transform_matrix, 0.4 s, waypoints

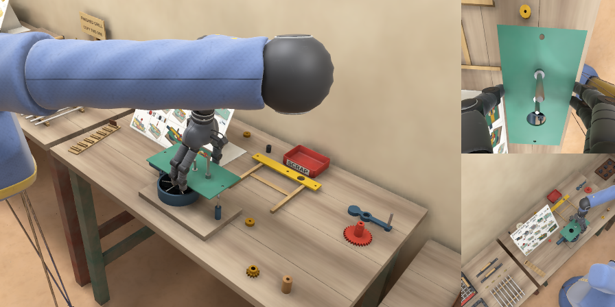R 560 -257 130, 0 10 -99, -99 -14 -1, 121, tips 0 -73 177, 15 71 178, -15 71 179. Base. Camera -59 -1086 889, 55 62 -56, 76 -65 4
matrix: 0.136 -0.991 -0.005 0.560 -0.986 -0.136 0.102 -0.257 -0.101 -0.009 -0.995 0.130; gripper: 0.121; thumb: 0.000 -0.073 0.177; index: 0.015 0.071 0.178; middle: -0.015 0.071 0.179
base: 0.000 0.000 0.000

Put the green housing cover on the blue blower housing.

matrix: 0.136 -0.991 -0.010 0.544 -0.985 -0.136 0.104 -0.260 -0.104 -0.005 -0.995 0.126; gripper: 0.107; thumb: 0.000 -0.042 0.177; index: 0.015 0.048 0.180; middle: -0.015 0.048 0.180
